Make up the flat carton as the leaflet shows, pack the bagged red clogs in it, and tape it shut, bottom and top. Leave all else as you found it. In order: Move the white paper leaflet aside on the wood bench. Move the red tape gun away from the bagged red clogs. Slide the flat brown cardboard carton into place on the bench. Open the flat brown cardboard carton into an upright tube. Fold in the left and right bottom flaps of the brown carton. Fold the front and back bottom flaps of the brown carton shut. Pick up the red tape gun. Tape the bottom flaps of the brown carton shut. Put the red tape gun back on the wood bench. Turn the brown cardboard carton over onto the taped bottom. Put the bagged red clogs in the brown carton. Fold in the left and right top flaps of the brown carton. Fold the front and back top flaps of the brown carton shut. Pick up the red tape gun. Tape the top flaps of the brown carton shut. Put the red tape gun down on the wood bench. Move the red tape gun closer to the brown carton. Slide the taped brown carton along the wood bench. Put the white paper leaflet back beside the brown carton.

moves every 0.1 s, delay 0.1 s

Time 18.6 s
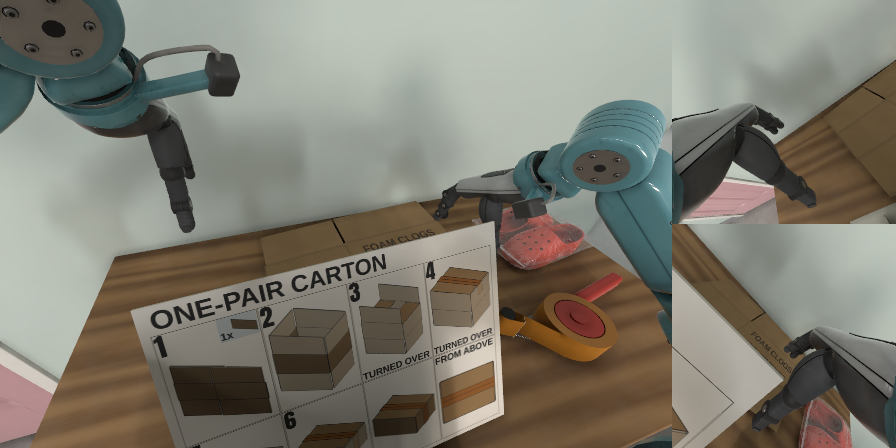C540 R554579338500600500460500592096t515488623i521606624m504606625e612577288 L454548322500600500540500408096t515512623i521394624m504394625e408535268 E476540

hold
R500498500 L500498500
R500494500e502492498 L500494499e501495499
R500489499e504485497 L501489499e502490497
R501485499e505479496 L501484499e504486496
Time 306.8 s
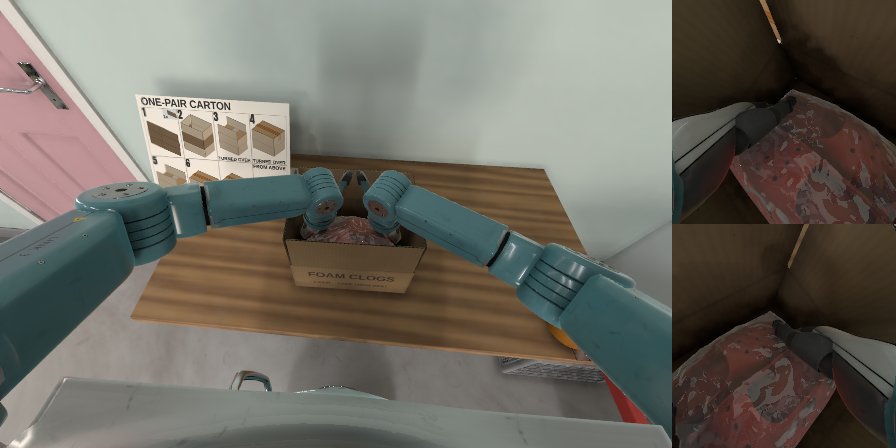C554 R518647340446584499583553516028t569588586i531628610m506633619e575585286 L499648341552585491580447472028t569412587i531371610m505368620e433573304 E504554

Ri502498501m500505496 Lt499500500i502506504
Rt500500501i501496503m500499501 Li501507505m500502502
Rt499500501i500494504m500495505 Lt498499499i501509506m500506505
Rt498501501i500493505m500492506 Lt498499499i501509506m500510508
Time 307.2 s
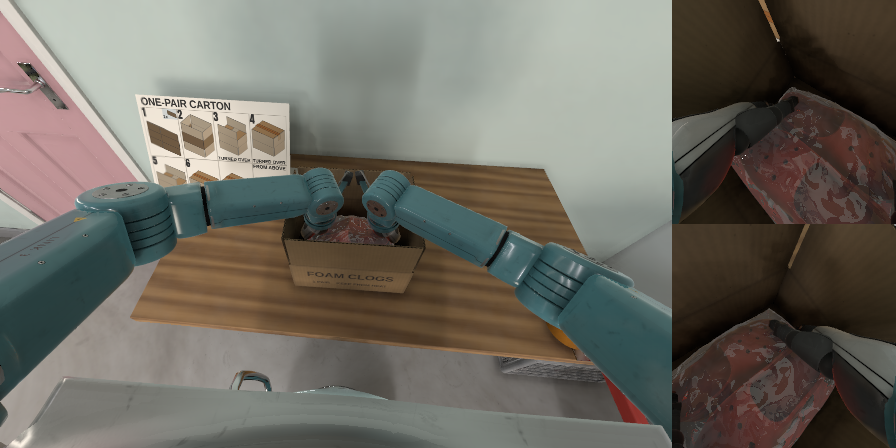C554 R518647340446584499583553516038t572586587i533631608m506646610e575585286 L499648341552585491580447472037t570414587i532370609m506355610e433573304 E504554

Ri500493505m500491507 Lt498499499i501509506m499510507
Rt497501500i500493505m500491506 Lt499499500i500509506
Rt498501500m500493504 Li500509505m499505503
Rt498501500i500494504m500494503 Li500509505m500503502
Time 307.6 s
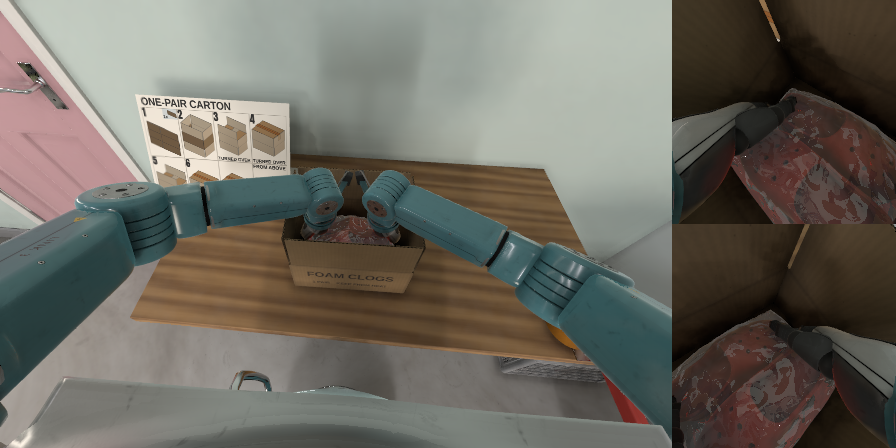C554 R518647340446584499583553516030t570587587i532626612m506637617e575585286 L499648341552585491580448472028t569413586i532374612m506366619e433573304 E504554

Rt498501500m500496502 Lt499499500m500503502
Ri500495503m500497502
hold
Rt499501500m500499501
Ri501496502
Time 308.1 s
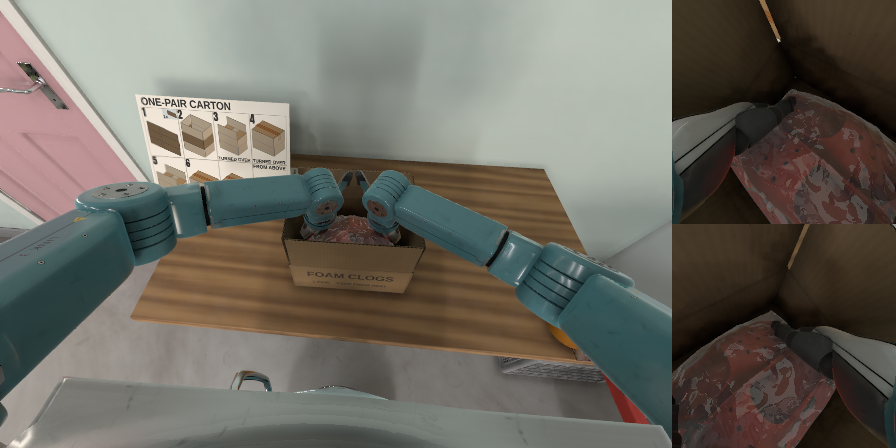C554 R518647340446584499583553516024t569587587i531623614m506630621e575585286 L499648341552585491581448472025t569412587i531376613m505369621e433573304 E504554

Rt499501499m500501500 Li501507503m500499500
Lt500499500m500499499
Rm499501499 Li502507503
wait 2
Ri501498501m500501500
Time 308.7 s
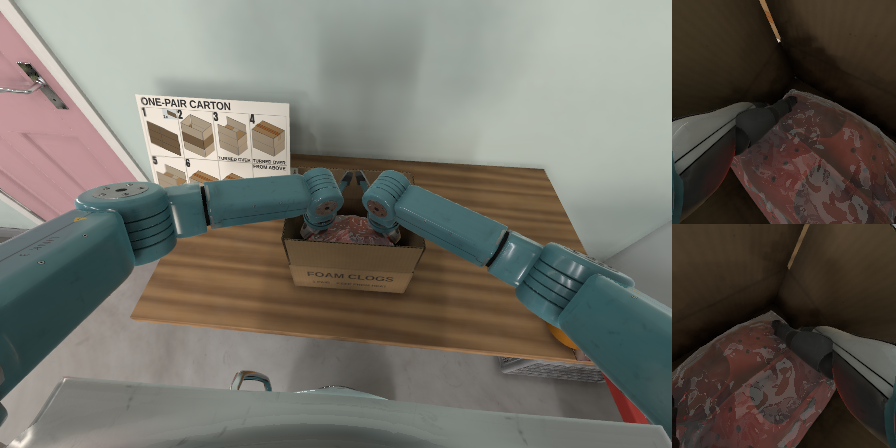C554 R518647340446584499583553516024t569588586i531623614m505632620e575585286 L499648341552585491581448472024t569412587i531377613m505368620e433573304 E504554

Lt499500500i501506503
Rt499500501i502498501 Li501505503
hold
Rm501499500 Lm500499500
hold
Lt499500500i501506504
hold
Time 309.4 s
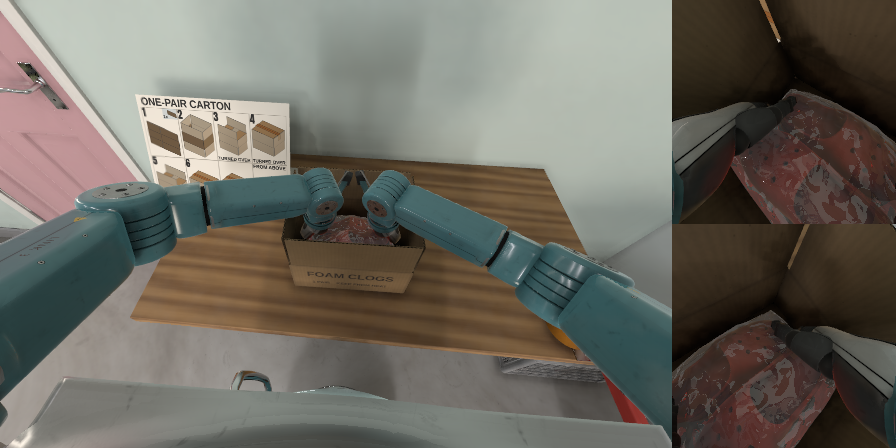C554 R518647340446584499583553516025t569587587i531623613m506632620e575585286 L499648341552585491581448472026t569412586i532376613m505367620e433573304 E504554

Lm501501501
hold
Li501507504
Rt499501500i501498502 Lm500501500
hold
Li500507503
Lm499500500
Ri500496502
L504496499
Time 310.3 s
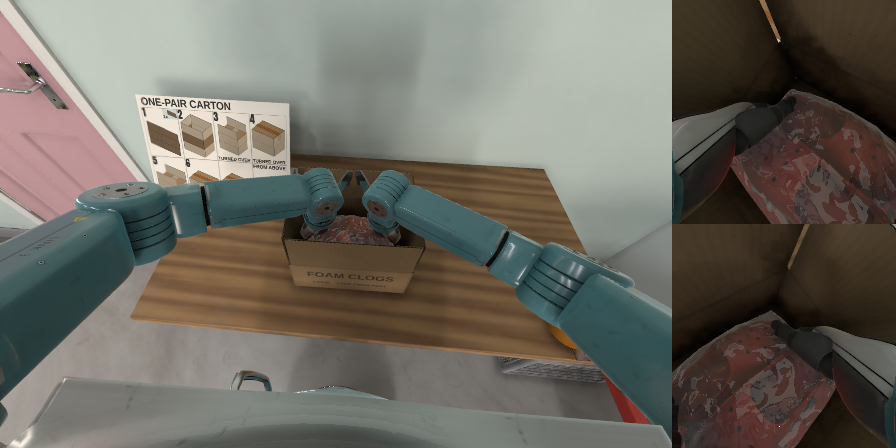C554 R518647340446584499583553516026t569588587i532625613m506632620e575585286 L499648341552585491581448472025t568412586i531377614m506368620e433573304 E504554

Ri500496502 L504486499e499490505
Ri501496502 L504474499t500500501
Rm500499501 L504466499
R497500499 L505463498i502506504
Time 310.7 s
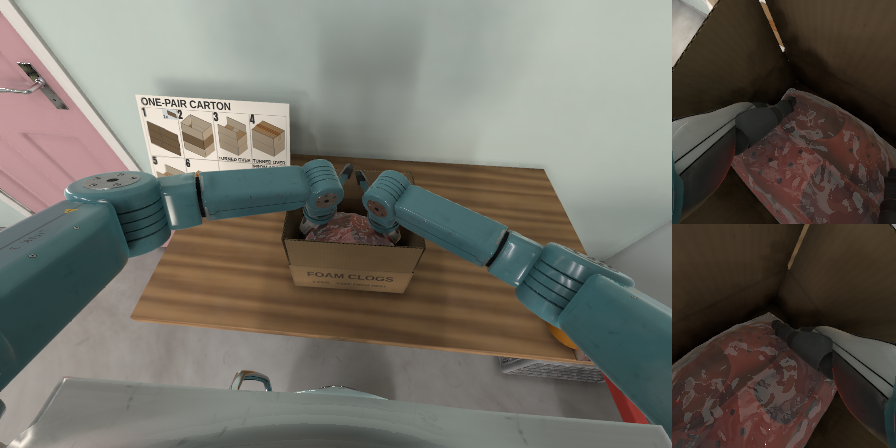C554 R518647340446584499583553516025t569588586i531623614m506632620e575585286 L499641341552585491581448472026t569413587i531376613m505368620e432570306 E504554

Rt499500501 L504459498501501499500
L503456497503501499500t500500499
L502452498505501499500e491477507
Ri501498501 L502449498506501499500e491474507
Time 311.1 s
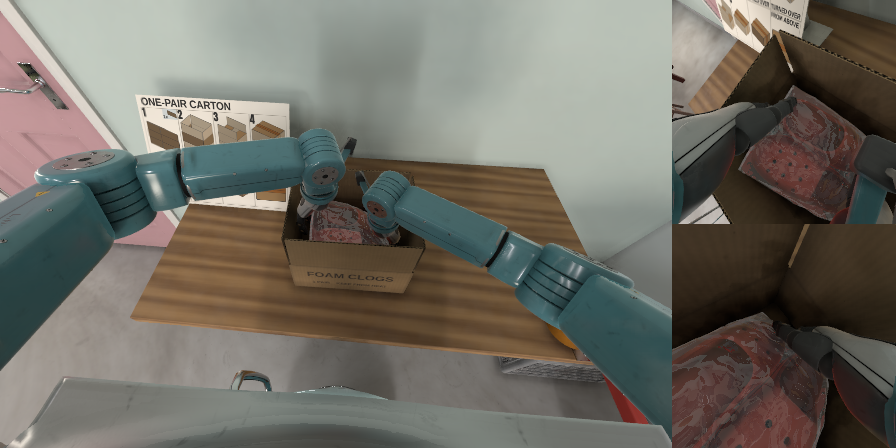C554 R518647340446584499583553516023t567589587i532623614m506632620e575585286 L500624341552585494580448471025t568412587i533377614m505368620e429564308 E504554

Rt501499500m500501500 L501447497507501499500i499504502e492474506
R500498500t501499500 L500449497507502499500i499500500
R500487500i499501500 L494464497505507501500i499496497
R500475501i499502499e505489507 L487483497502513503500i499494497
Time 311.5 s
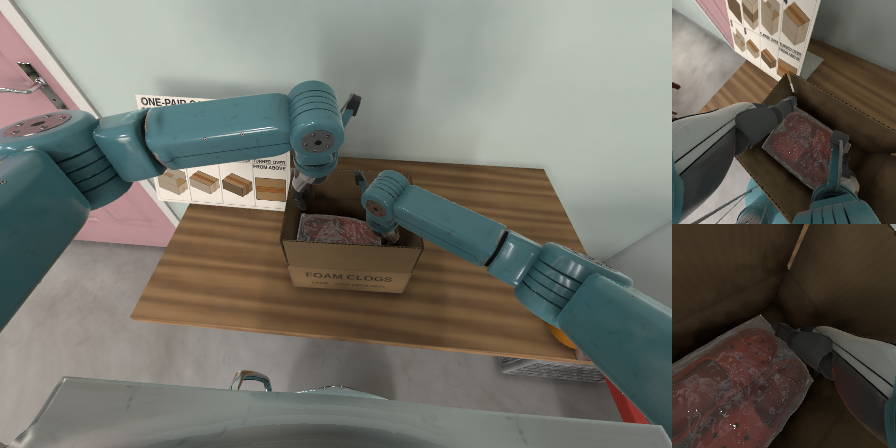C554 R517646340446584498583553517024t568588587i532621615m506633620e574585286 L500603340553585501579451463023t569413586i532382617m505368620e425553311 E504554

R500468501i499502499e506487508 L484492498501517504500
R500466500e506488508 L484493498501518504500
R500462499501500500500 L485493497501518504500i500500499
R501458500502500500500 L485494497501517504500
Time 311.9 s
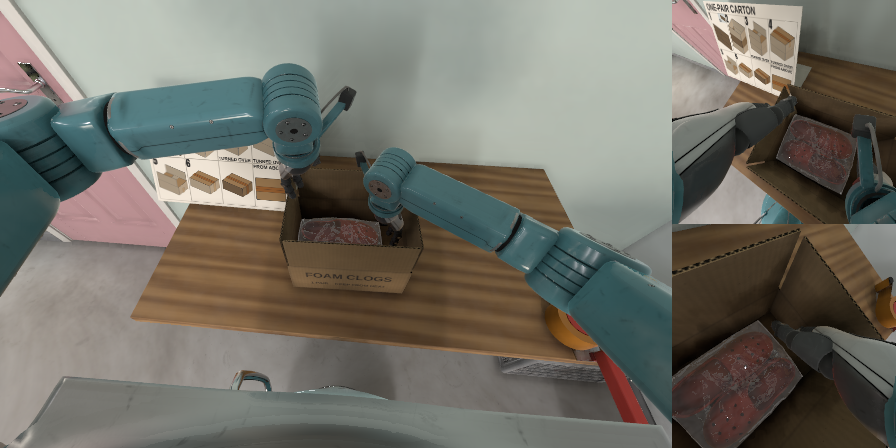C554 R517632340446584499583553517025t568588587i531623614m506633620e577580289 L493599338547588491570456444026t569413586i531376614m505368620e419549310 E504554

R501454499504500500500 L484494497501517504500
R499451497506500500500 L484494496501517504500
R499449496507500499500e506481509 L484494496501518504500
R500450496507499499500e510471512 L484495497501517504500
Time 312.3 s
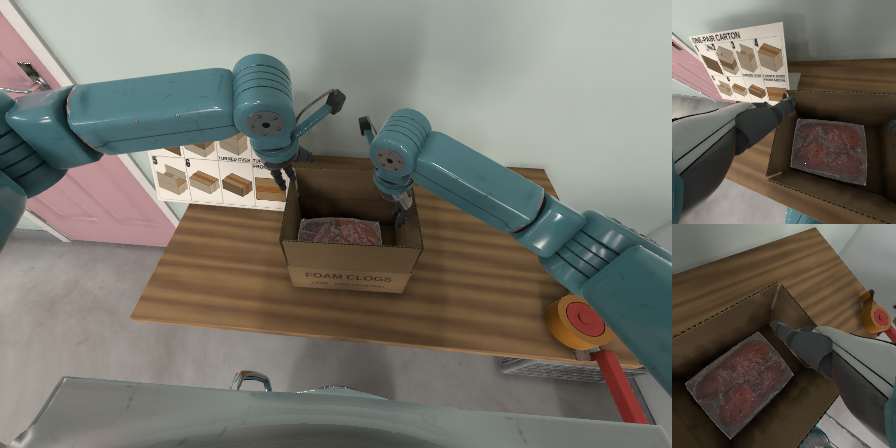C554 R517612339446584506583552521025t568588587i531623614m506633620e580575292 L486596337539590482556461427025t569413586i531377613m505368620e412546308 E504554

R506465496505493498500e516469509 L486498503501514502500
R513483495502486497500e521474503 L489501509502510499500
R517493495500482496500e522482498 L490503511502508498500
R517494495500481496500 L489503511502508498500
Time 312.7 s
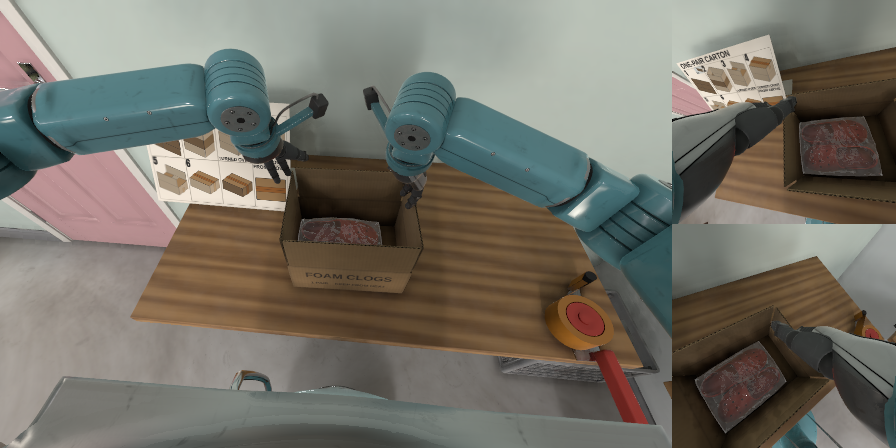C554 R521600337449586504581547535025t568588587i531623614m506633620e586564295 L480596338533592477541464416025t569413586i531377613m505368620e406545305 E504554

R517494496500481496500 L489502511502508498500
R517495496500482495500 L489502511503508498500
R517496497501482496500 L490503511503508498500
R517496499502482497500 L489503511502508498500
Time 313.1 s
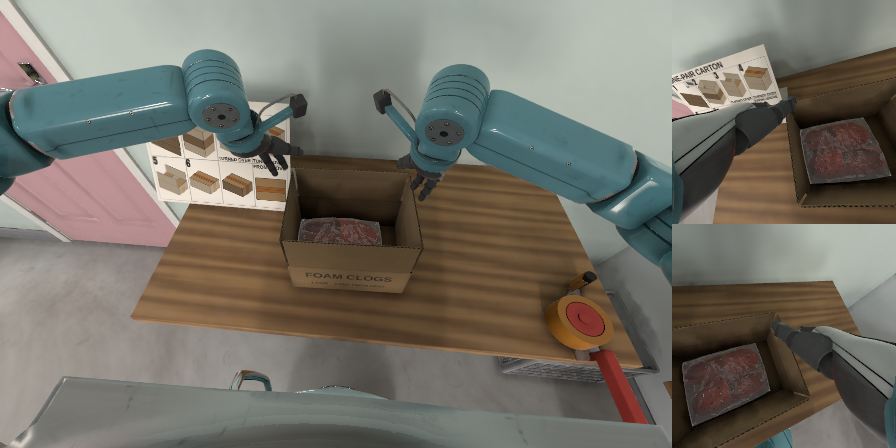C554 R528598335455589491572541556025t568588587i531623614m506633620e594559293 L476597343533591476530466411025t569413586i531377613m505368620e401546302 E504554

R518496502502482498500 L490503511502508498500
R519497503502482498500 L490503511503508498500
R520499507503482499500 L491503510503509497500
R521502511505482501500 L490503510502509497500
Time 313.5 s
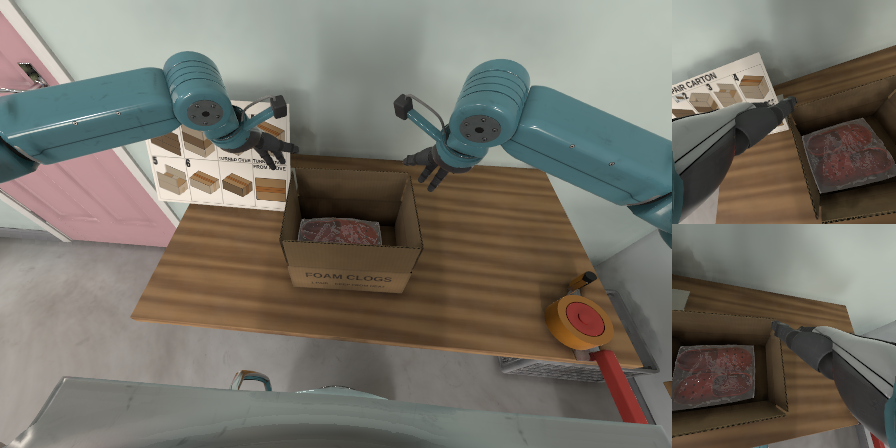C554 R536596335462591483555537575025t568588587i531623614m506633620e602557289 L471598348532591475517468407025t569413586i531377613m505368620e397547300 E504554

R523504515505482502500 L490502510502508498500
R524505518505482503500 L489502510503508498500
R524505519506483504500 L489502511503508498500
R524506519506483504500 L489503511502508498500
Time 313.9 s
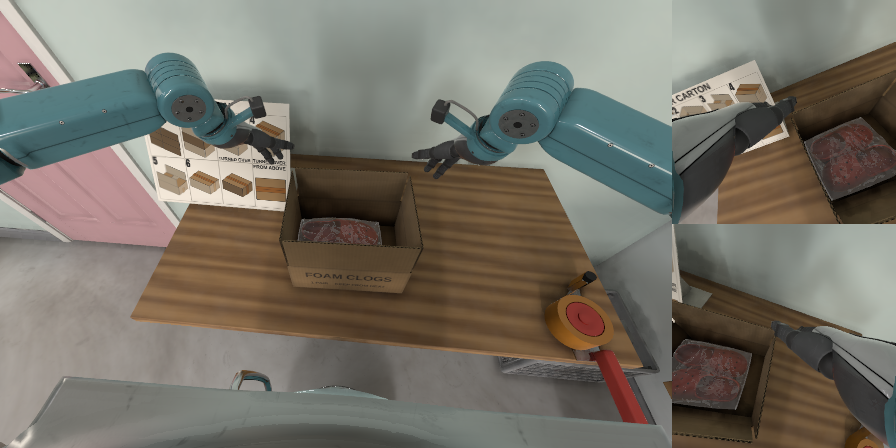C554 R546598342464591480532533589025t568588587i531623614m506633620e610557282 L467599352532591474504471404025t569413586i531377613m505368620e393548297 E504554

R525505519506483504500 L490503511502508498500
R524504519506483503500 L491503511503508498500
R516503512504489502500 L494502507
R506501505
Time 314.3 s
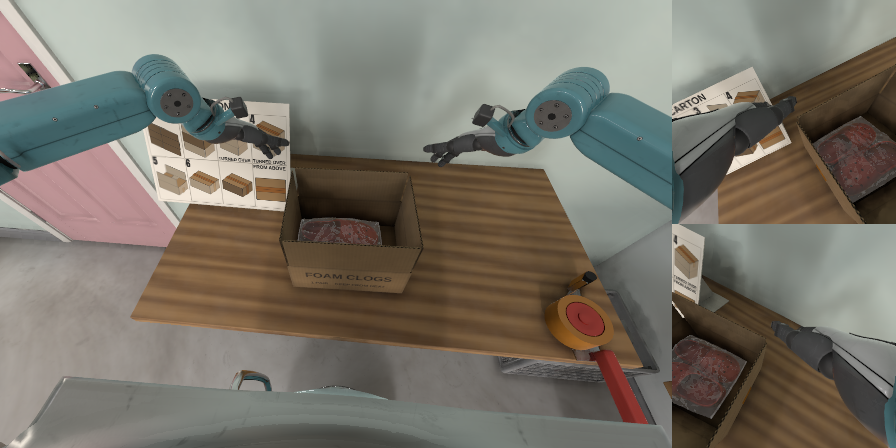C554 R556600350464591478507526596025t568588587i531623614m506633620e615557277 L463601356532591474492475404025t569413586i531377613m505368620e392549295 E504554

L500500500500500500500
hold
R499502500i499495502m500498501 L500502500i499506504m500505503
R495518501498500501500i498490505m500491504 L499518501498500499500i498512506m500511505e502504501
R490537503495500502500i498489505 L498538501495499498500i498512506m500511505e505511502
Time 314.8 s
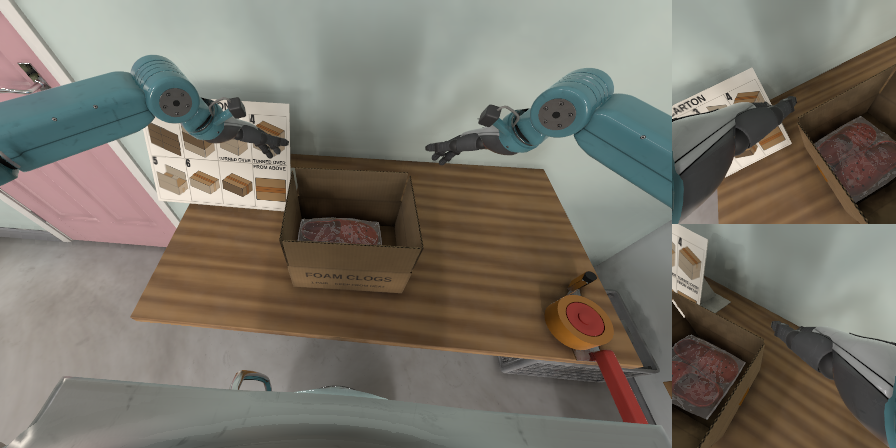C554 R557600350464591479506525597025t568588587i531622614m506632620e615558277 L463601357532591474492475404024t569413586i531378614m505369621e392549295 E504554

R487548504494500502500i498488505m500490504 L503548501494499498500i499511504m500511504
R486546504495501502500i499489503m500489504 L510545501494499498500i499511503m500512504
R480528502497501502500i499489503m500488504 L521526499i499511503m500512504
R471508501i499489502m500488503 L530507497499500500500i498511502m500513503
